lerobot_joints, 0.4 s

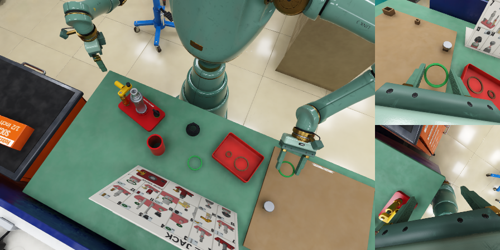R joints 22 35 -14 113 149 164 -10, 390 -310 132, 0 0 -100, -60 -80 0, 110. L joints 7 95 -66 113 -22 -47 -30, 332 543 82, 75 25 -61, 32 -95 0, 59. Torso joints 459. Base. Camera 660 321 853, -30 -21 -93, -58 81 1
{"right_j1.pos": 21.5, "right_j2.pos": 35.3, "right_j3.pos": -14.3, "right_j4.pos": 113.3, "right_j5.pos": 149.1, "right_j6.pos": 164.3, "right_j7.pos": -9.6, "right_grip.pos": 100, "left_j1.pos": 6.6, "left_j2.pos": 95.1, "left_j3.pos": -66.3, "left_j4.pos": 113.4, "left_j5.pos": -21.9, "left_j6.pos": -47.4, "left_j7.pos": -30.4, "left_grip.pos": 53, "t1.pos": 458.5, "forward.pos": 0.0, "left.pos": 0.0, "turn_left.pos": 0.0}

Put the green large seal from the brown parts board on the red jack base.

{"right_j1.pos": 21.5, "right_j2.pos": 35.3, "right_j3.pos": -14.3, "right_j4.pos": 113.3, "right_j5.pos": 149.1, "right_j6.pos": 164.3, "right_j7.pos": -9.6, "right_grip.pos": 100, "left_j1.pos": 8.9, "left_j2.pos": 94.3, "left_j3.pos": -60.7, "left_j4.pos": 123.2, "left_j5.pos": -7.2, "left_j6.pos": -52.2, "left_j7.pos": -46.0, "left_grip.pos": 47, "t1.pos": 458.5, "forward.pos": 0.0, "left.pos": 0.0, "turn_left.pos": 0.0}
